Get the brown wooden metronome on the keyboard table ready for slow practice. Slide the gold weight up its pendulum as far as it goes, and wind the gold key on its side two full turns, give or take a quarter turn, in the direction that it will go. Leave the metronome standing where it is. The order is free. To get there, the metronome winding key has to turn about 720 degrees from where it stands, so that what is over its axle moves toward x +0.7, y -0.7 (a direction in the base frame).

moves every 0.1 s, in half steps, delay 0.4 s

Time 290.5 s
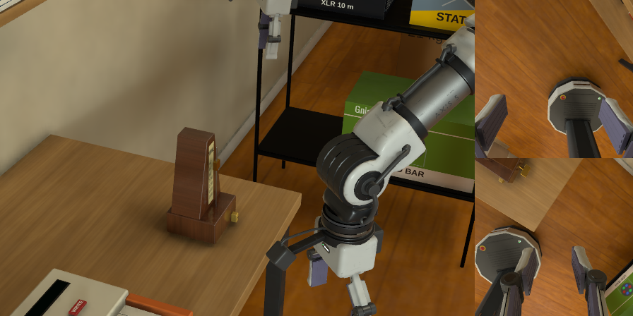C532 R521667629491600502477496597040e574567675 L537677447500600500461500592096e599581473

R479558399496532522500
R479558399496532522500
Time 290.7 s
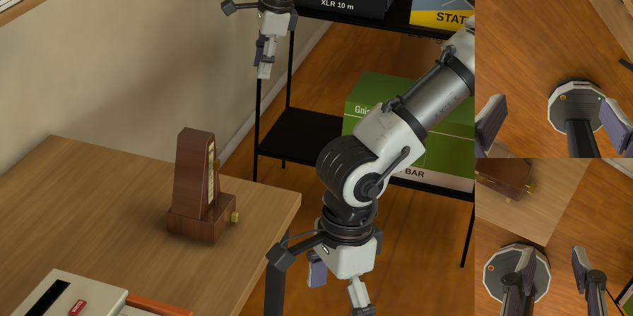C532 R518673619483598504490494599040e567561657 L537677446500600500461500592096e599581473

R479558401496532522500
R480554411495530520500
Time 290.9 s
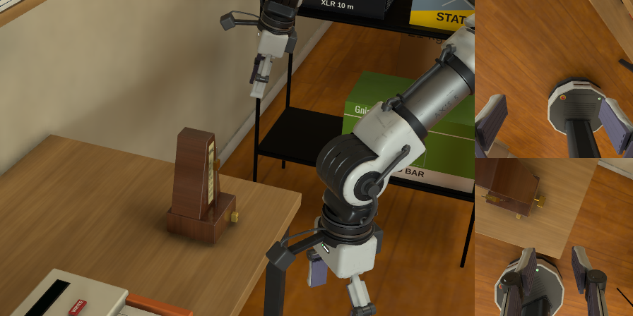C532 R515680607474596508506494600040e559559628 L537677447500600500461500592096e599581473

R485544427497524518500
R491528451497516512500
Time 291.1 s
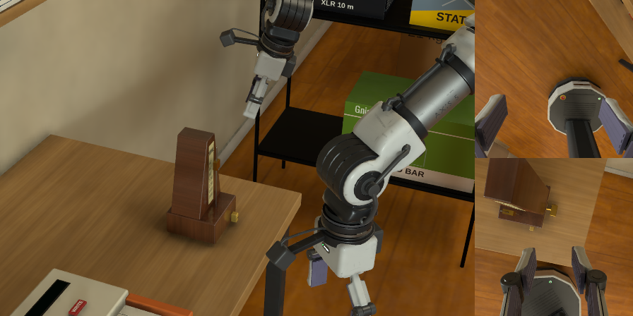C532 R512686597468594511517495598040e556562608 L537677447500600500461500592096e599581473

R497512478496508506500
R500500496
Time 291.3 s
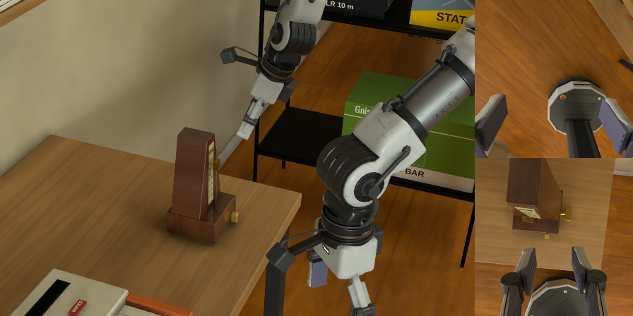C532 R511691589464592513526496596040e556565599 L537677446500600500461500592096e599581473

hold
hold
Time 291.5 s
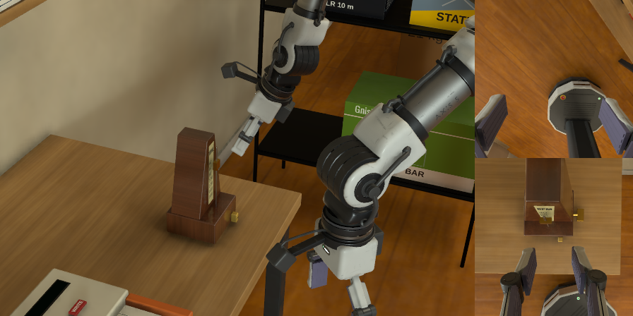C532 R509696582460590516535499594040e558573583 L537677446500600500461500592096e600580473

hold
hold
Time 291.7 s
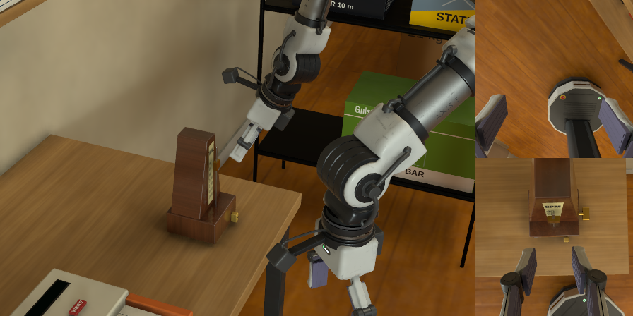C532 R509696581459590516536499593040e558573582 L537677446500600500461500592096e600580473

R506500504
hold
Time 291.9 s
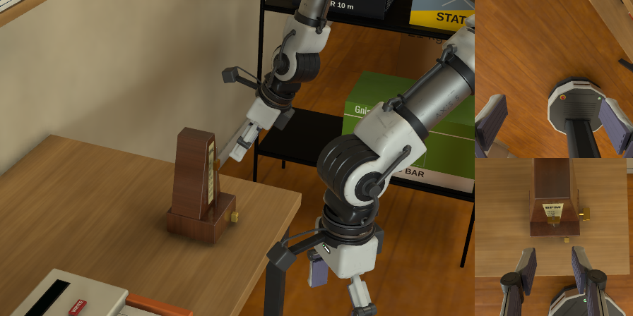C532 R508696581459590516536500593040e558573582 L537677447500600500461500592096e600580473

hold
hold
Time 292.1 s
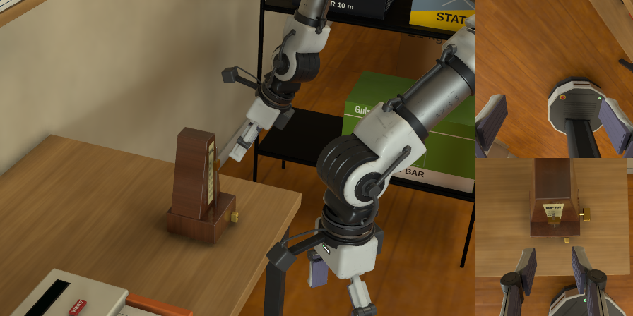C532 R508696581459590516536500593040e558573582 L537677446500600500461500592096e600581473

R500502504
R485512509
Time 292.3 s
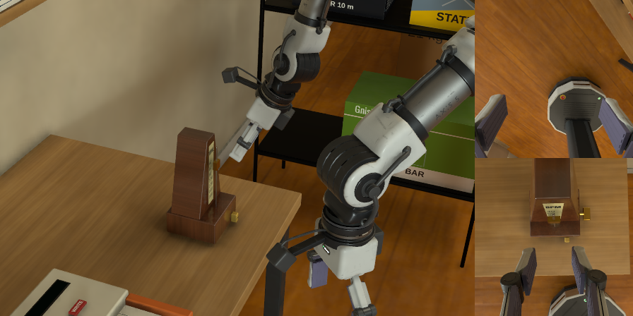C532 R509696581459590516536500593040e558573582 L537677446500600500461500592096e599581473

R465526516500502500500
R455540521
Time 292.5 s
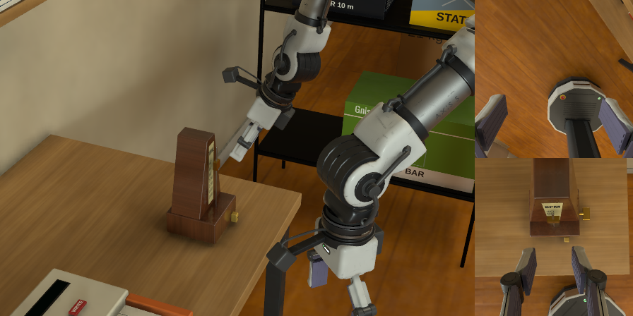C532 R509696581459590516536500593040e558573582 L537677447500600500461500592096e600581473

R457548523
R473540516
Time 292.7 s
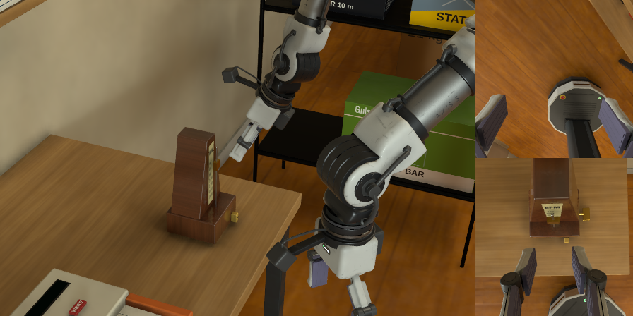C532 R508696581459590516536500593040e558573582 L537677446500600500461500592096e599581473

R486524507
R498508502
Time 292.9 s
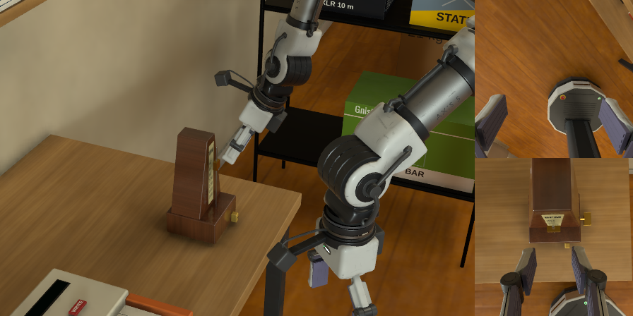C532 R504699583460590516537500593040e555576585 L537677446500600500461500592096e599581473

hold
hold
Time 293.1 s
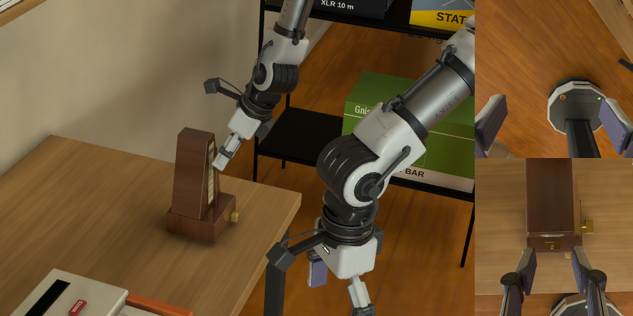C532 R499705585460590516537500593040e550581588 L537677447500600500461500592096e600581473

hold
R502500502
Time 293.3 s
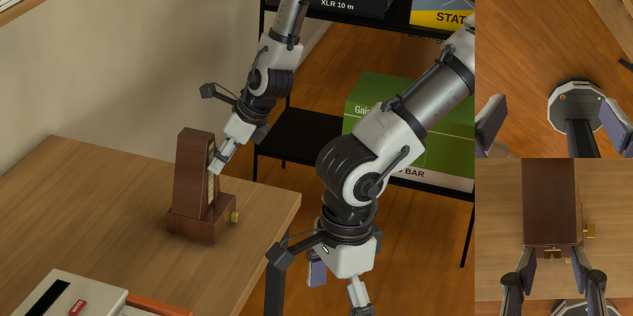C532 R498707585460590516537500593040e548584589 L537677447500600500461500592096e600580473

R504500502500502500476
R504500502
